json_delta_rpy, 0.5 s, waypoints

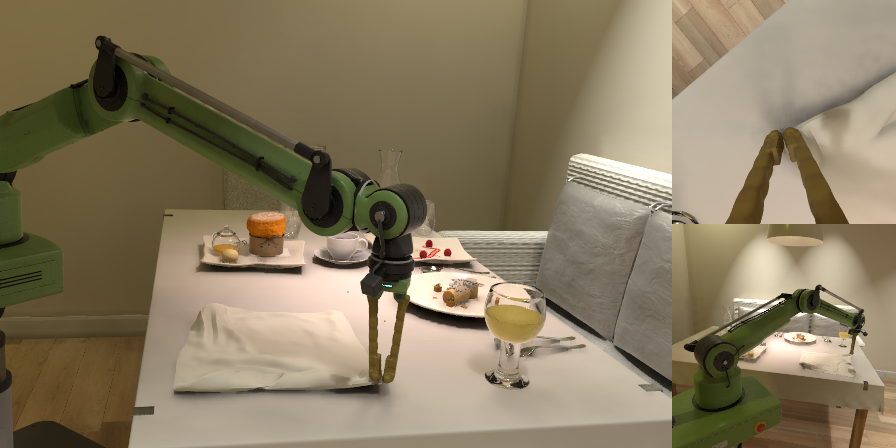R 108 -998 40, 0 1 -100, -34 94 1, 1. Camera -790 -1472 499, 82 53 -22, 55 -83 6

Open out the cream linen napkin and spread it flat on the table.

{"arm": {"position": {"x": -0.5, "y": -2.7, "z": -5.0}, "rotation": {"roll": -0.3, "pitch": 0.0, "yaw": 0.0}, "grip": 0.00}}
